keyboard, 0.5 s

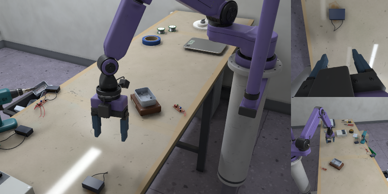R -115 540 653, -3 99 -13, -97 0 26, 74. Camera 634, -1 53 85, 100 2 0

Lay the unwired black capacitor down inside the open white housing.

> a35 f16 s103 k2 e10 j1 x6
